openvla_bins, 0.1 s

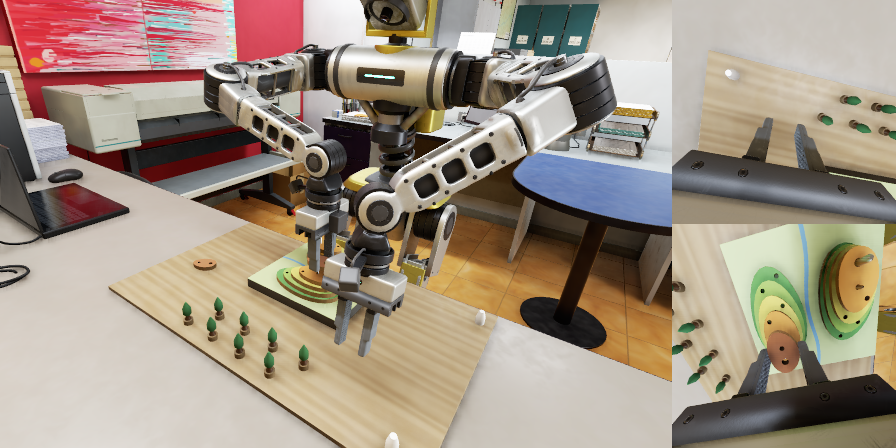R -29 72 751, -4 90 43, 56 -33 76, 39. L 25 176 560, -15 95 27, -83 -27 49, 31. Base. Camera 496, 4 -90 -43

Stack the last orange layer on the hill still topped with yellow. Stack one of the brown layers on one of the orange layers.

128 132 130 128 128 128 68 128 128 128 128 128 128 73 128 128 128
